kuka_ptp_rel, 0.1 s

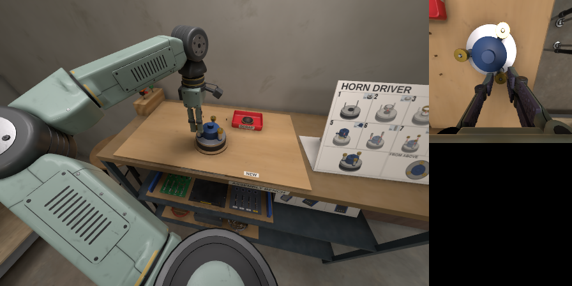R joints -68 115 71 105 60 100 55, 653 67 117, 0 0 -100, -99 15 0, 27. Torso joints 553. Base. Camera 238 1 435, 71 1 -70, 2 -100 0

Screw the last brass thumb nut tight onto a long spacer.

PTP_REL {A1 0.12, A2 -0.09, A3 -0.21, A4 -0.19, A5 0.01, A6 0.22, A7 -11.67}
SET_torso({t1 -0.9})
